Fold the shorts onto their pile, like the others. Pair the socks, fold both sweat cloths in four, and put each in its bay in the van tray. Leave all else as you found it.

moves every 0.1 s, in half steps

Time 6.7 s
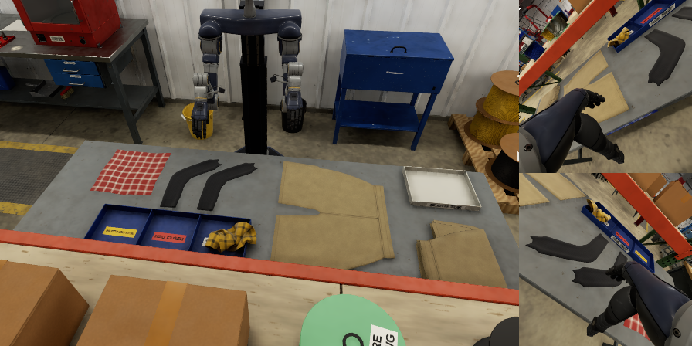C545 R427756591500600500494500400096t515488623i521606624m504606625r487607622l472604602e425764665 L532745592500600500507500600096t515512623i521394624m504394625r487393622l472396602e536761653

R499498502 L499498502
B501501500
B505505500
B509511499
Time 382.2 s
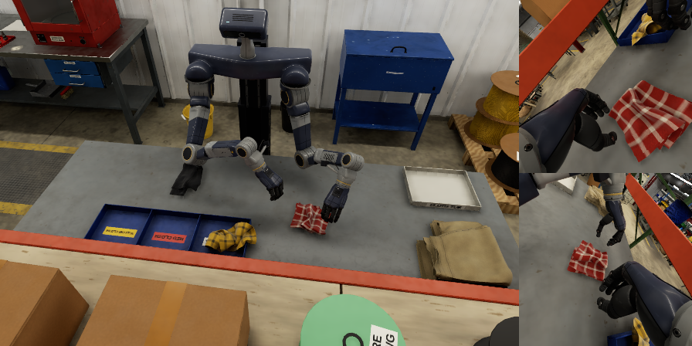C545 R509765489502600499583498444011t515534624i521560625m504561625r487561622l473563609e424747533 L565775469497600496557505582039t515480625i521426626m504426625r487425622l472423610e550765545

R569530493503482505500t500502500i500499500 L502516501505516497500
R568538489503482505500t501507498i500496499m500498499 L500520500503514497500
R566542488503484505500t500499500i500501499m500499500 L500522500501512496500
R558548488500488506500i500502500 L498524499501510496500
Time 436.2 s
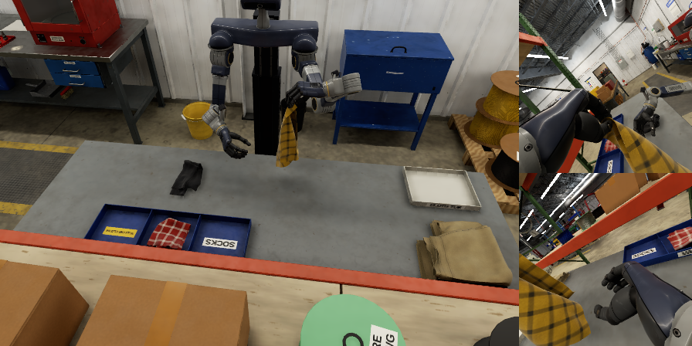C545 R480745540591535478476500403040t515520624i521574625m504575625r487575622l472577609e436768645 L527685535438579502579562497000t516458622i521443625m504443624r487446622l473445610e568714582

hold
hold
hold
R506496493499498498500i500499500m500499500
R513492485499494496500i501500500m500499500r500498500l500498500
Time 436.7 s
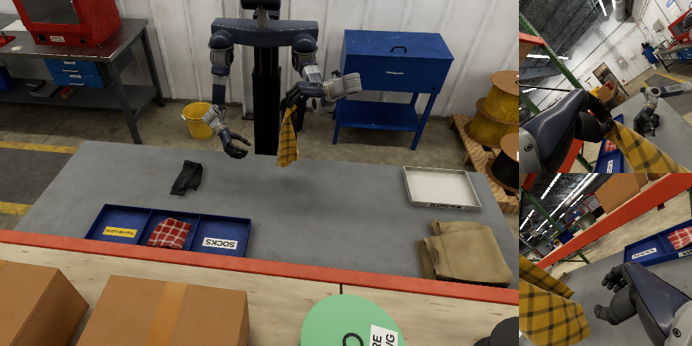C545 R480744539591534478477500403040t515520624i521574625m504574625r487575622l472577609e436768644 L527685535438579502579562497000t516458622i521443625m504443624r487446622l473445610e568714582

R519490476499490496500t501505500i500497500
R523488471499488496500t500503500m500498500r500498500l500498500
R525488470500488494500t501506499i500497499
R527488472500488494500t500501500i500498500m500497500r500498500l500498500
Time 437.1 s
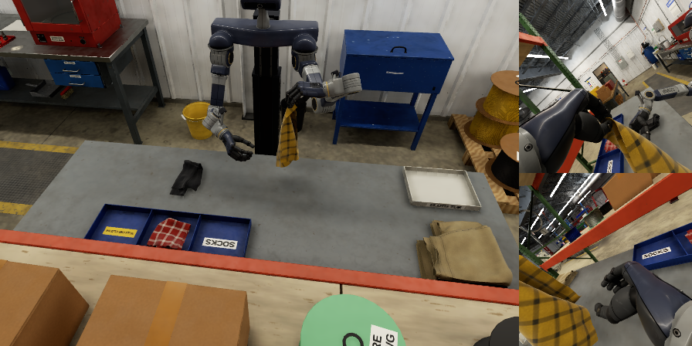C545 R485743534594531485484500401035t515523624i521572625m504573625r487573622l472575609e434764635 L527685535438579502579562497000t516458622i521443625m504443624r487446622l473445610e568714582

R528490477499488496500t500504500i500498500m500499500
R529492479499488496500t500500501m500498500r500498500l500498500
R530494482499488496500t500504500i500498500m500498500
R530496484499490496500t500499500r500498500l500498500
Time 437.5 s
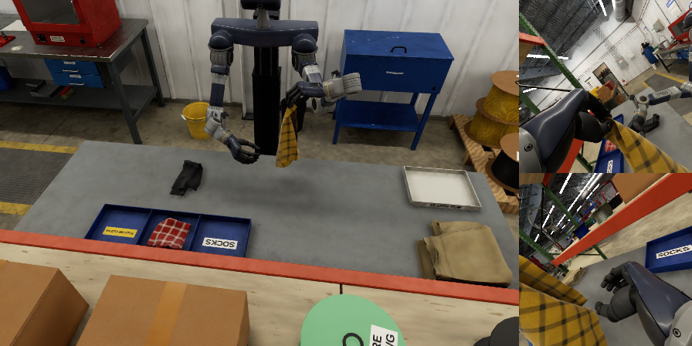C545 R492741528596527495494501400030t515525624i521570625m504570625r487570622l472573609e435760628 L527685535438579502579562497000t516458622i521443625m504443624r487446622l473445610e568714582

R532498489499490496500t500504499i500498500r500499500
R534500491499490496500t500499500i500501500r500498500l500498500
R534498491499490496500t500504500i500499500m500499500r500499500
R534498491499490496500t500499500m500498500r500499500
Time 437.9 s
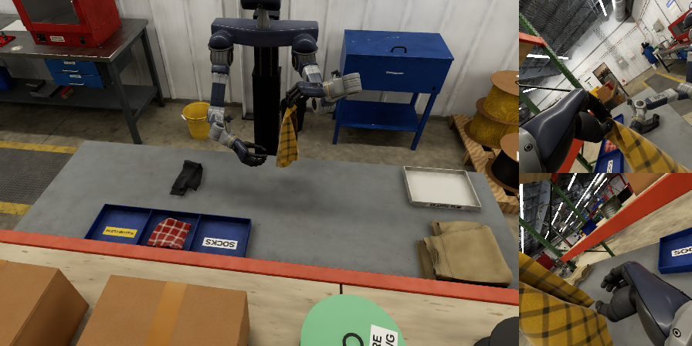C545 R500741525597524504504500400027t515527624i521569625m504569625r487568622l472570609e437757622 L527685535438579502579562497000t516458622i521443625m504443624r487446622l473445610e568714582

R535498494501490496500t500503500i500498500m500499500
R537498494501490498500t499499500m500498500r500499500l500499500
R535498495499492498500t500503500m500499500e509482478
R530498498499494498500t500498500
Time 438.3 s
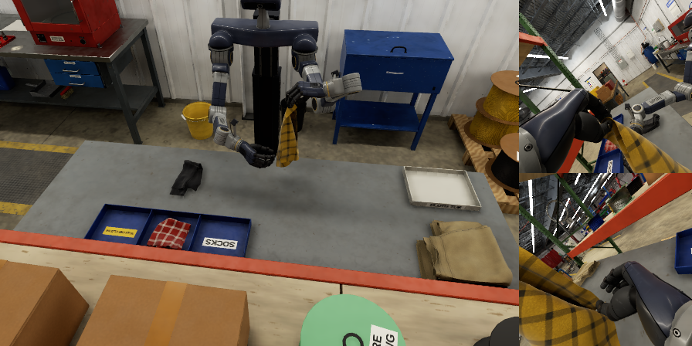C545 R508740523597521511511500401023t515529624i521567625m504567625r487568622l472570609e439753617 L527685535438579502579562497000t516458622i521443625m504443624r487446622l473445610e568714582

R521500498501496498500
R515498500
R506498502500498500500
R501498502
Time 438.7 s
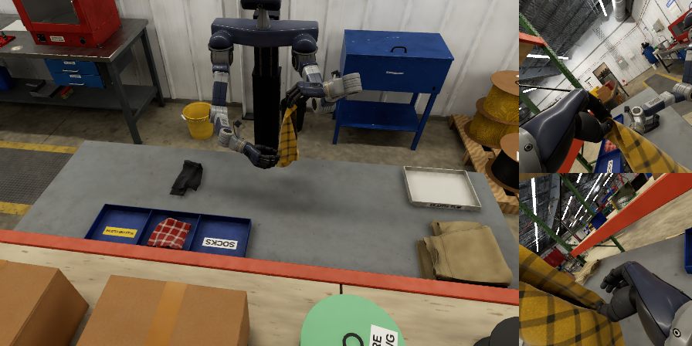C545 R512741523597520513514500401025t515527624i521567625m504567625r487567622l472570609e441752616 L527685535438579502579562497000t516458622i521443625m504443624r487446622l473445610e568714582

hold
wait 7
R502498501
R503500497
R506500493
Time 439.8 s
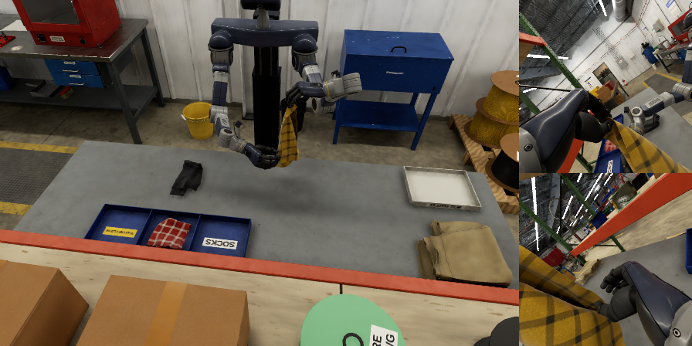C545 R513741522597521514514500401025t515527624i521567625m504567625r487567622l472569609e441751615 L527685535438579502579562497000t516458622i521443625m504443624r487446622l473445610e568714582

R508498494
R509500496
R510500501
R512500501
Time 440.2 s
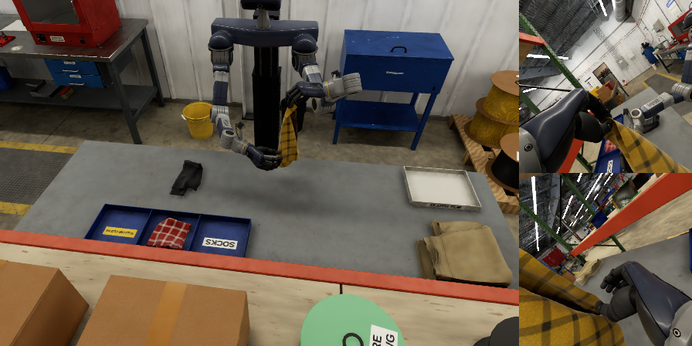C545 R515741521597520514514500401025t515527624i521567625m504567625r487567622l472569609e443750614 L527685535438579502579562497000t516458622i521443625m504443624r487446622l473445610e568714582

R512502501
R512502503
R511500505
R508500507
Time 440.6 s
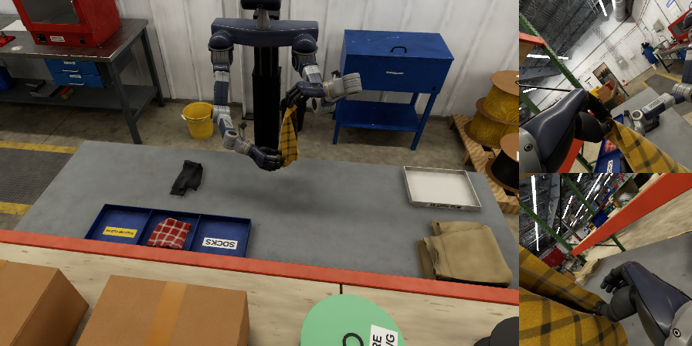C545 R518742521597520514514500401025t515527624i521567625m504567625r487567622l472569609e444750613 L527685535438579502579562497000t516458622i521443625m504443624r487446622l473445610e568714582

R508500507
R507500506
R505500506
hold
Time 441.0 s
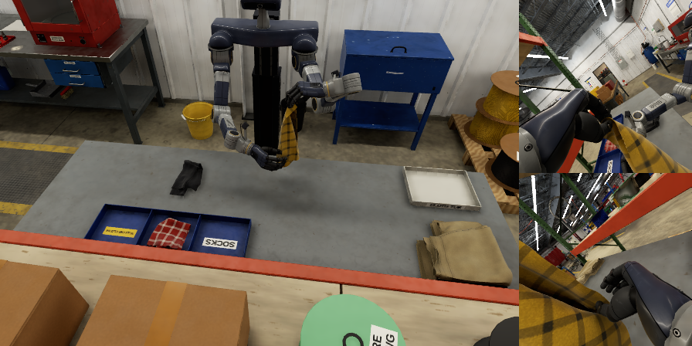C545 R520742521597520514514500401025t515527624i521567625m504567625r487567622l472569609e445750614 L527685535438579502579562497000t516458622i521443625m504443624r487446622l473445610e568714582

hold
hold
hold
hold
R497498503
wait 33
R500498506t500502500i500497500m500497500r500497500l500497500
R502498507i500499500m500499500r500495500l500495500
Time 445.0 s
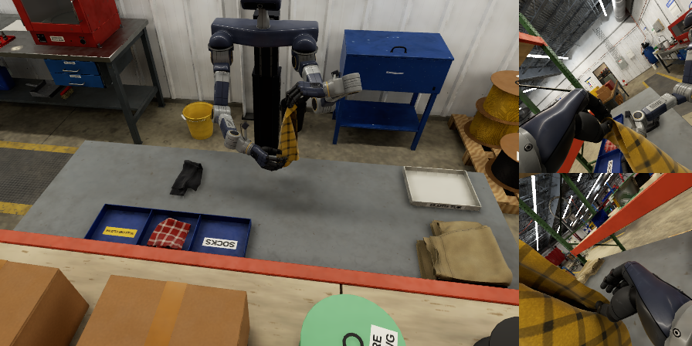C545 R520742522597520514514500401024t515527624i521566625m504566625r487567622l472569609e445750614 L527685535438579502579562497000t516458622i521443625m504443624r487446622l473445610e568714582

R502500507t500508498i500496499m500498499
R504500507t500504500i500496500m500495500r500495500l500495500
R502500507m500496500
R500498506i500497500m500496500r500495500l500495500
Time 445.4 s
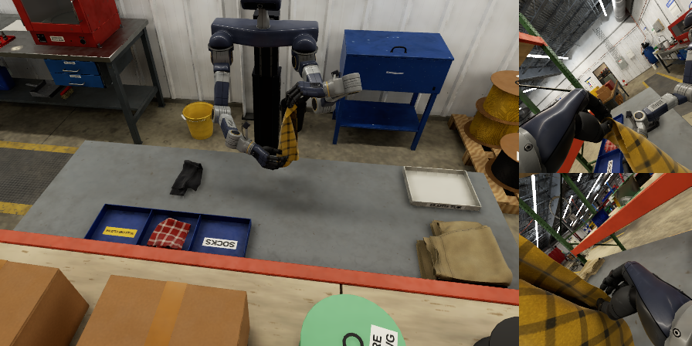C545 R521742523597520514514500401014t515532624i521562625m504562625r487561622l472563609e445751615 L527685535438579502579562497000t516458622i521443625m504443624r487446622l473445610e568714582

R498498508t500502501i500496500m500495500
R498498508t500503500i500496500r500495500l500494500
R498498508t500504500i500496500m500496500r500495500l500494500
R498498506t500505500i500496500m500495500r500495500l501494500
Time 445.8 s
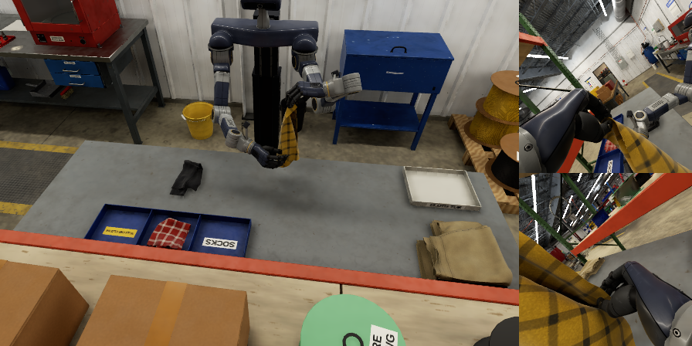C545 R521742524597520514514500401007t515535624i521557625m504557625r487555622l472556610e445752615 L527685535438579502579562497000t516458622i521443625m504443624r487446622l473445610e568714582

Ri500496500m500495500r500496500
Rt500504500i500496500m500495500r500494500l500494500
R499498504t500505500i500495500m500495500
Rt500505500i500495500m500495500
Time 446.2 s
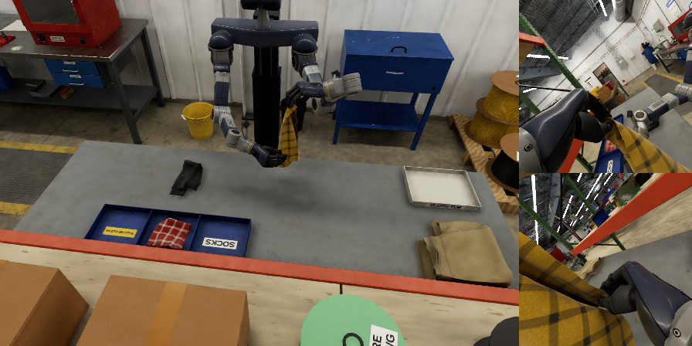C545 R521743524597520514514500401000t515538625i521553626m504551626r487549622l472550610e445752615 L527685535438579502579562497000t516458622i521443625m504443624r487446622l473445610e568714582

Rt500506500i500494499m500495500
Rt500508499i500494498r500499500
Rt501511497i499494498m500497498
Rt502518494i499490497m501494497
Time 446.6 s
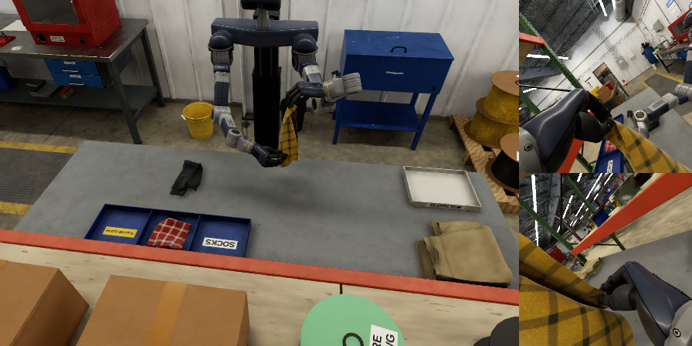C545 R521743524597520514514500401000t515538626i522552626m504549627r487547622l472549610e445752616 L527685535438579502579562497000t516458622i521443625m504443624r487446622l473445610e568714582

Rt502523491i498487495m501493496
hold
hold
hold
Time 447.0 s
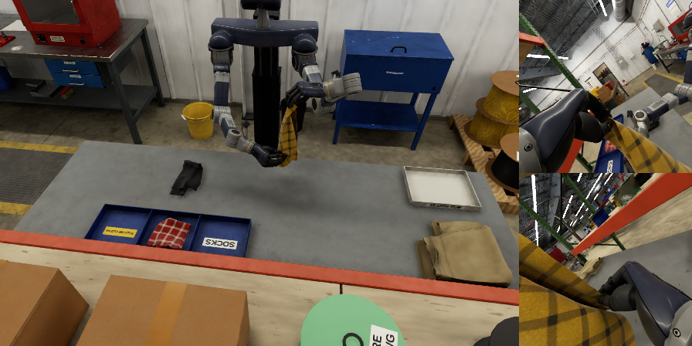C545 R521742524597520514514500401000t514539626i521551626m504549626r487547622l472549610e445752616 L527685535438579502579562497000t516458622i521443625m504443624r487446622l473445610e568714582

hold
hold
hold
Rt503525490i499487495m500492496
hold
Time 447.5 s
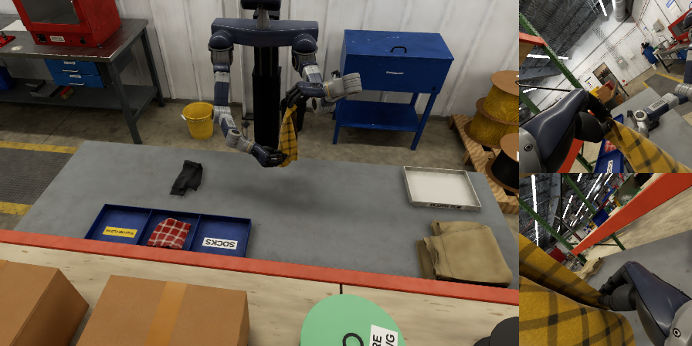C545 R521742524597520514514500401000t514539626i521551626m504549626r487547622l472549610e445752616 L527685535438579502579562497000t516458622i521443625m504443624r487446622l473445610e568714582

hold
Rt503525490
hold
hold
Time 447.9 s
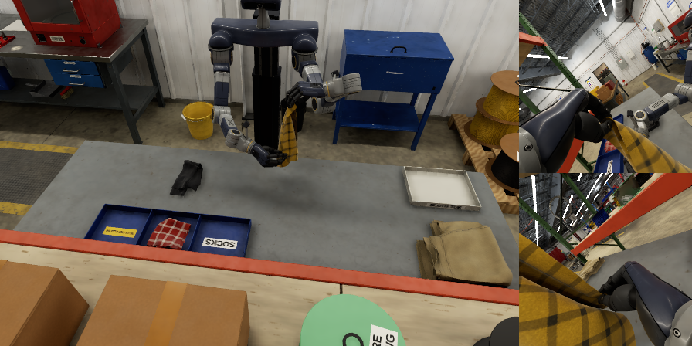C545 R521742524597520514514500401000t514539626i521550626m503548626r487547622l472549610e445752616 L527685535438579502579562497000t516458622i521443625m504443624r487446622l473445610e568714582

R490498505498502506500 Le510498503
R479496508497504510500 L499500502
R470494510496504515500 L501502502e513500504
R466494511494504519500 L499502502500498500500e515502504
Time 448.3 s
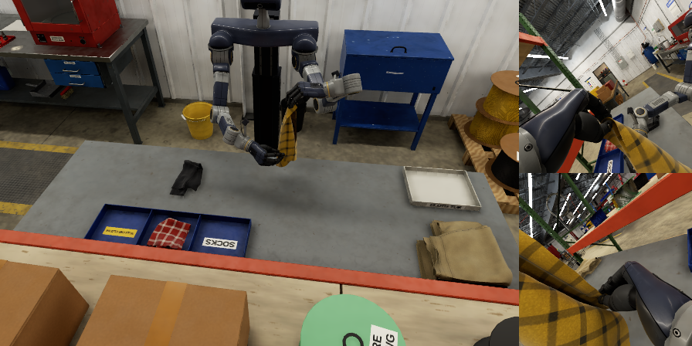C545 R517742525595528511512499401000t514539626i521550626m503548626r487547622l472549610e442753617 L527685535438579502579562497000t516458622i521443625m504443624r487446622l473445610e570714583

R464490510496504520500 L500502500e513500504
R464490510496504520500 L502504501e512496501
R464490510494504519500 L502504501e512498503
R464490510496506520500 L502504501500498500500e512500503
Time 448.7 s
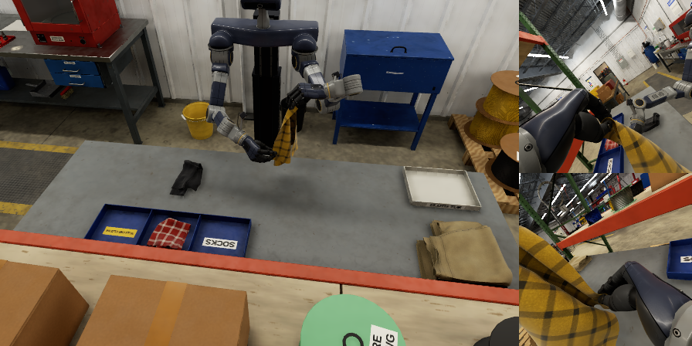C545 R509741526590542507509497400000t514540626i521550626m503548626r487547622l472549610e437753617 L528686534438579502579562498000t516458622i521443625m504443624r487446622l473445610e573715584

R466488511496506520500 L502506501
R468486511494504521500 L502506501500498500500
R468488511496504522500 L501506502
R468488511496506520500 L501506502
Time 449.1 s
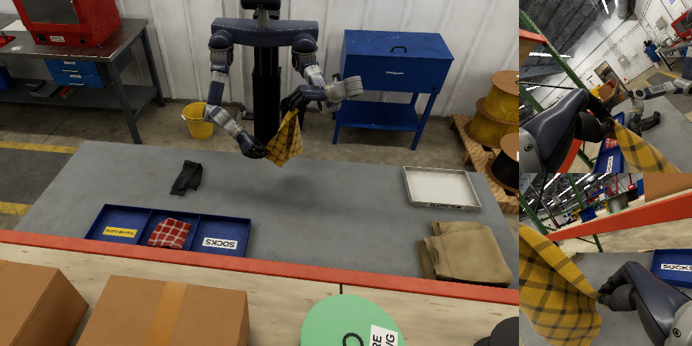C545 R501739528583556501505495400000t514540625i521550626m503548626r487547622l472549610e433752617 L528688534438579501579562499000t516458622i521443625m504443624r487446622l473445610e574716585

R469488512496506520500 L504508501500498500500
R469486512496504520500 L504508501
R468482511496504520500 L504510501
R468482511494506519500e477486493 L502512501499498498500
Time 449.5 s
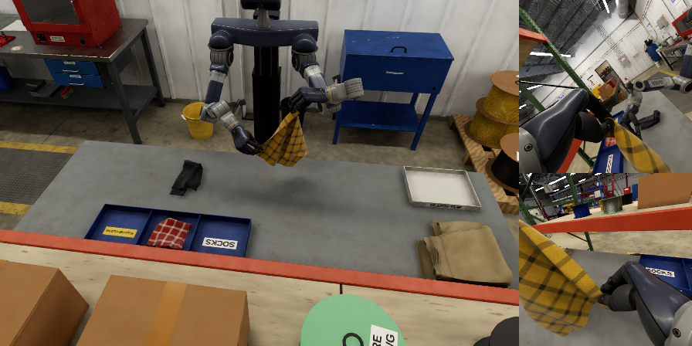C545 R494737530573568496501493400000t514540625i521550626m503548626r487547622l472549610e429750617 L529690533438579500579562500000t516458622i521443625m504443624r487446622l473445610e575717585

R468482511494506519500 L502514501
R469480512496506520500 L502514501500498500500
R469478512496506520500 L502516501
R472478511496506520500 L504516501500498500500
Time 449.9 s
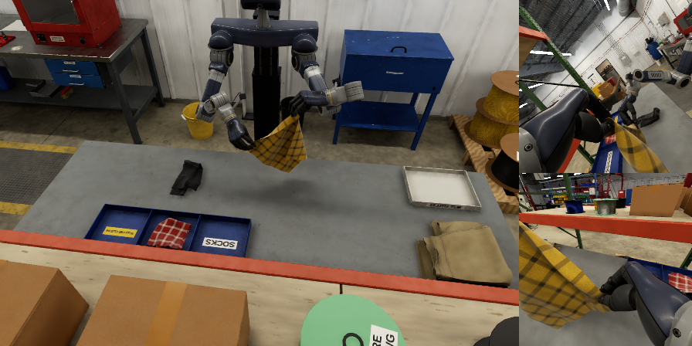C545 R486733532561578490498489401000t514540625i521550626m503548626r487547622l472549610e425747615 L530694533439579499579561501000t516458622i521443625m504443624r487446622l473445610e575720586

R474478511496508520500 L504516501
R478478512496508520500 L501516502500498500500
R482476513494506519500 L501516502
R483474514494506519500 L502516501
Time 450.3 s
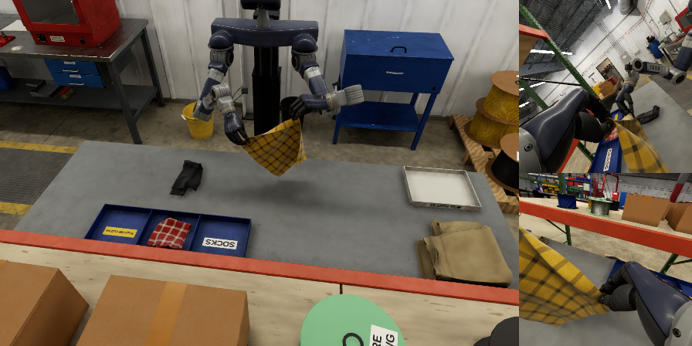C545 R481729534548586484494485401000t514540625i521550626m503548626r487547622l472549610e423743613 L531698532439579499579561502000t516458622i521443625m504443624r487446622l473445610e575723587

R486474511496506520500 L504518501500498500500
R489472509496508520500 L504518501
R490470512494508519500 L504516501
R490468512494506519500 L502518501500498500500
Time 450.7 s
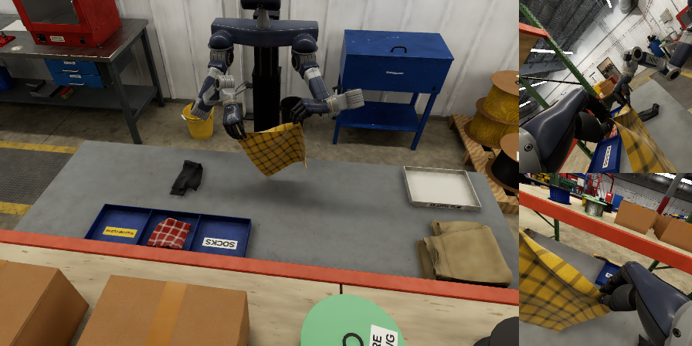C545 R478724535535591479491481402000t514540625i521550626m503548626r487547622l472549610e422738609 L532701532439579498579561503000t516458622i521443625m504443624r487446622l473445610e575726588

R490466512494506519500 L502518501
R492464512494508519500 L504518501498498499500
R492460512494508519500 L504520501
R495460511494508519500 L504520501500498500500
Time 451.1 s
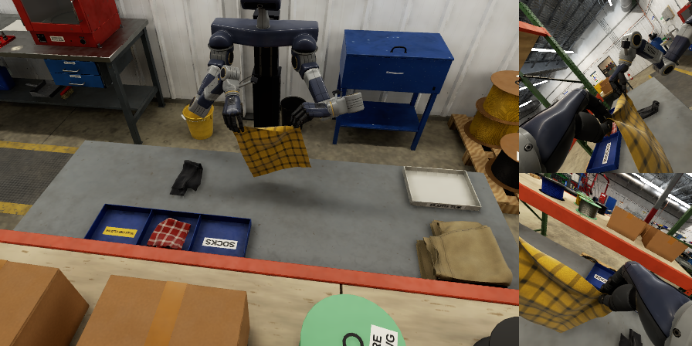C545 R475715537518594472489474404000t514540625i521551626m503548626r487547622l472549610e422730604 L533706531439579497579561504000t516458622i521443625m504443624r487446622l473445610e576729590

R497464510495506517500 L504520501
R498468508496506515500e501464484 L504518501
R498474508495506511500 L502512501m500503499
R500482506496504507500 L499506502500498500500
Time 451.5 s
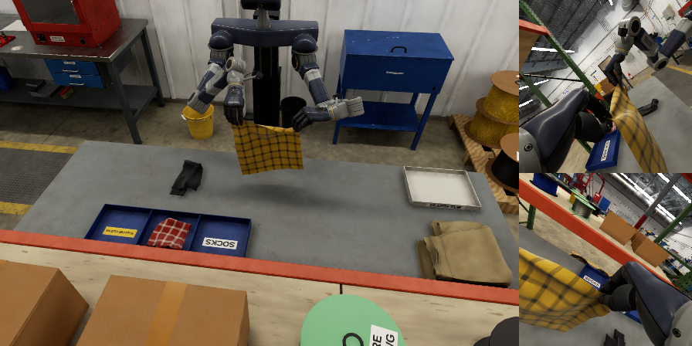C545 R475708538506595468487469406000t514540625i521551626m503548626r487547622l472549610e423723601 L534710531439579496579561505000t516458622i521443625m504442624r487446622l473445610e576731591

R499490504 L499502502
R499496504
Lt501489496
L499498504
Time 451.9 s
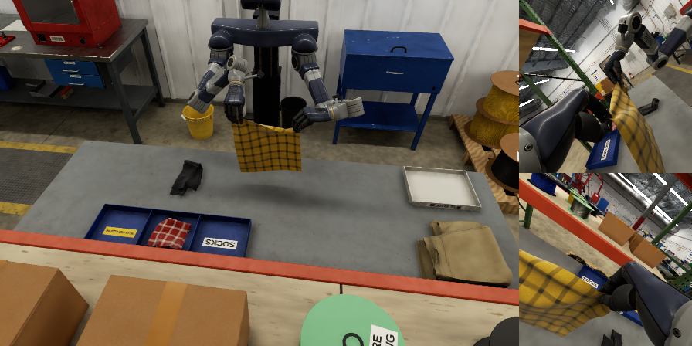C545 R475707539504594468487468406000t514540625i521551626m503548626r487547622l472549610e423721600 L534711531439579496579562505000t516458622i521443625m504442624r487446622l473445610e576732591

Lr500501500
Li500508497
hold
Ll500501500
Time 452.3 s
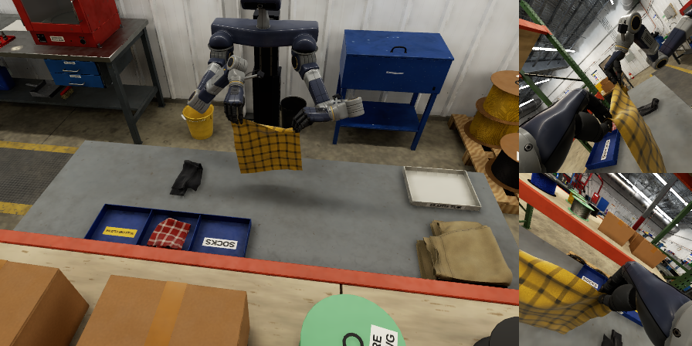C545 R475707539505594468487468406000t514540625i521551626m503548626r487547622l472549610e423722600 L534711531439579496579562505000t516458622i521443625m504442625r487447622l473445610e576732591

hold
hold
hold
hold
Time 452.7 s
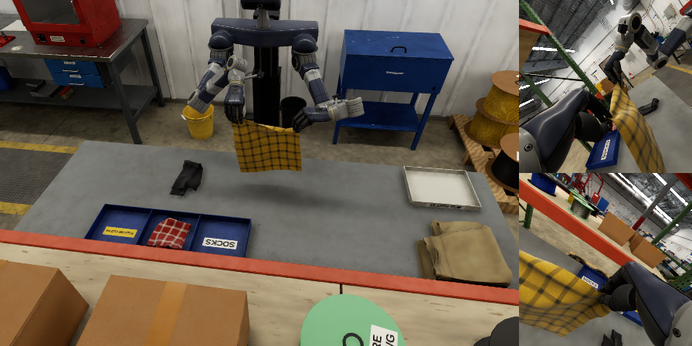C545 R475707539505594468487468406000t514540625i521551626m503548626r487547622l472549610e423722600 L534711531439579496579562505000t516458622i521443625m504442625r487447622l473445610e576732591

hold
hold
hold
hold
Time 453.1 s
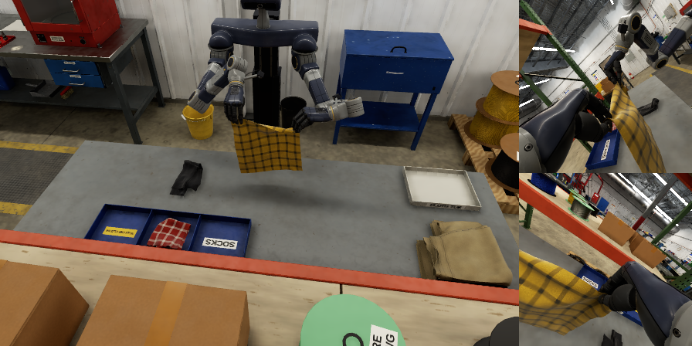C545 R475707539505594468487468406000t514540625i521551626m503548626r487547622l472549610e423722600 L534711531439579496579562505000t516458622i521443625m504442625r487447622l473445610e576732591

hold
hold
hold
hold
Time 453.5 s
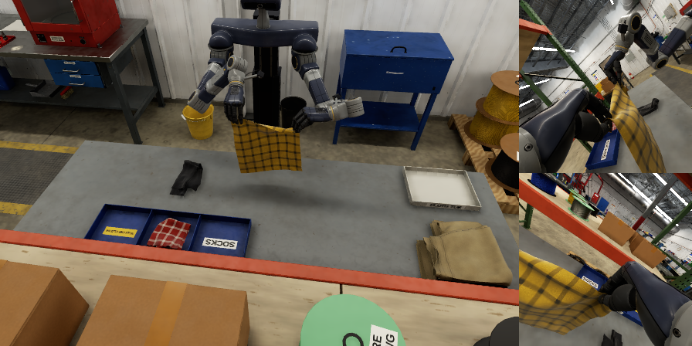C545 R475707539505594468487468406000t514540625i521551626m503548626r487547622l472549610e423722600 L534711531439579496579562505000t516458622i521443625m504442625r487447622l473445610e576732591

hold
hold
hold
R499502498499500502500 L497504495
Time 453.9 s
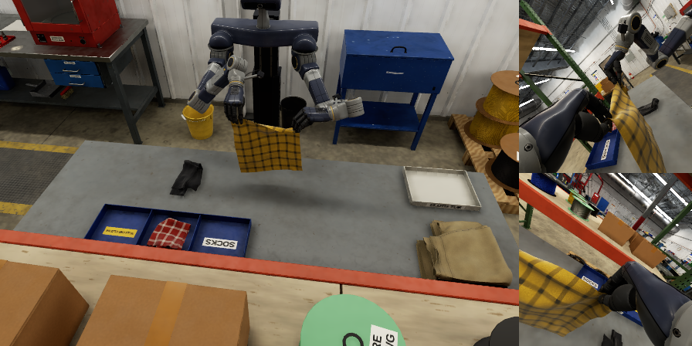C545 R475707538504594467487468406000t514540625i521551626m503548626r487547622l472549610e423722600 L534711531439579496579562505000t516458622i521443625m504442625r487447622l473445610e576732591

R499504489497500503500 L498512487501498498500
R499510483494500505500 L497520480501496498500
R499516481494502505500 L498524477498496499500
R499520483495502503500 L500528479498496499500
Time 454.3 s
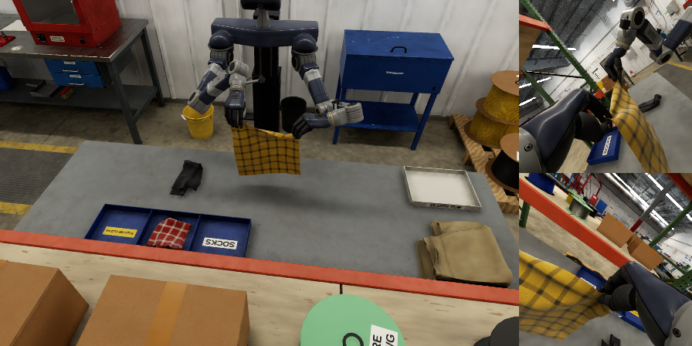C545 R475710534501593464487465407000t514540625i521551626m503548626r487547622l472549610e423723601 L534716525439579494579561507000t516458622i521443625m504442625r487447622l473446610e575731591

R498520485495500503500 L499530481
R498522487 L498530485499498502500
R497526489 L498532487
R496532491 L499534489499500504500
